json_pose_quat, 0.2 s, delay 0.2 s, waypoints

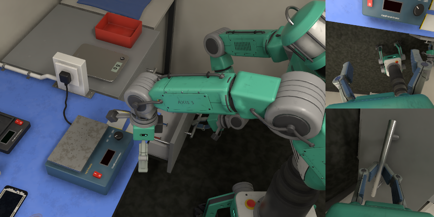R 300 -437 72, 78 -30 -55, 51 -20 83, 4. L 540 84 582, 0 0 -100, 0 -100 0, 116. Base. Camera 548 721 1450, -5 -67 -74, -100 2 5
{"right": {"position": [0.300, -0.437, 0.072], "rotation": [0.391, 0.728, 0.496, 0.267], "gripper": 0.004}, "left": {"position": [0.540, 0.084, 0.582], "rotation": [0.001, -1.000, 0.000, 0.001], "gripper": 0.116}, "base": [0.000, 0.000, 0.000]}

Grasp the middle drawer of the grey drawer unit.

{"right": {"position": [0.289, -0.433, 0.074], "rotation": [0.387, 0.732, 0.495, 0.264], "gripper": 0.000}, "left": {"position": [0.540, 0.083, 0.582], "rotation": [0.001, -1.000, 0.000, 0.000]}, "base": [0.000, 0.000, 0.001]}
